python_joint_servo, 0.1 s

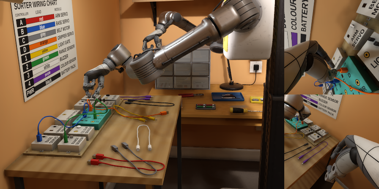R joints 5 55 8 131 75 -81 23, 498 -346 201, -12 32 -94, 94 34 0, 10, tips 17 32 122, 18 70 123, 6 47 80, -11 44 71. L joints 58 21 -71 84 12 -103 57, 707 111 103, 1 62 -79, -100 -2 -3, 0, tips 17 -41 132, 18 -61 133, 7 -47 76, -11 -44 68. Torso joints 760. Base. Camera 206 1549 545, 18 -94 -28, -98 -17 -4
right.servo_j([0.089, 0.952, 0.131, 2.284, 1.303, -1.406, 0.406])
right.gripper.move(0.010)
right.move_thumb(0.017, 0.032, 0.122)
right.move_index(0.018, 0.070, 0.123)
right.move_middle(0.006, 0.047, 0.080)
right.move_ring(-0.011, 0.044, 0.071)
left.servo_j([1.010, 0.368, -1.234, 1.462, 0.204, -1.792, 0.989])
left.gripper.move(0.000)
left.move_thumb(0.017, -0.041, 0.132)
left.move_index(0.018, -0.061, 0.133)
left.move_middle(0.007, -0.047, 0.076)
left.move_ring(-0.011, -0.044, 0.068)
torso.move(0.760)
base.move(0.000, 0.000, 0.000)

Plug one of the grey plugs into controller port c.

right.servo_j([0.091, 0.952, 0.130, 2.286, 1.301, -1.408, 0.410])
right.move_index(0.018, 0.069, 0.123)
right.move_middle(0.006, 0.047, 0.079)
left.servo_j([0.940, 0.490, -1.094, 1.682, 0.258, -1.848, 1.051])
left.gripper.move(0.010)
left.move_thumb(0.015, -0.032, 0.134)
left.move_index(0.016, -0.069, 0.136)
left.move_middle(0.007, -0.047, 0.079)
left.move_ring(-0.011, -0.043, 0.072)
base.move(0.000, 0.000, -0.001)
